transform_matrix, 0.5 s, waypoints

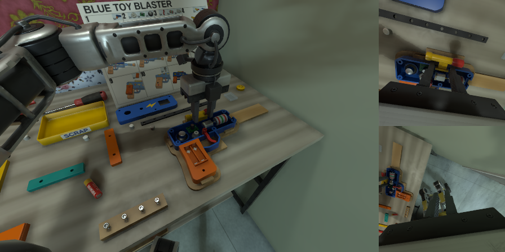R 322 -269 287, 0 0 -100, -26 -97 0, 15. L 451 50 41, 0 0 -100, 63 -77 0, 37. Base. Head 12 45. Camera 120 17 327, 69 15 -71, 21 -98 0
right matrix: 0.965 -0.261 -0.001 0.322 -0.261 -0.965 -0.001 -0.269 0.000 0.001 -1.000 0.287; gripper: 0.015
left matrix: 0.774 0.633 0.001 0.451 0.633 -0.774 0.002 0.050 0.003 -0.001 -1.000 0.041; gripper: 0.037
base: 0.000 0.000 0.000
head: 0.211 0.785

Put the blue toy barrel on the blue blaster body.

right matrix: 0.969 -0.249 -0.001 0.322 -0.249 -0.969 -0.004 -0.269 0.000 0.004 -1.000 0.287
left matrix: 0.771 0.636 -0.001 0.442 0.636 -0.771 0.004 0.075 0.002 -0.004 -1.000 0.093
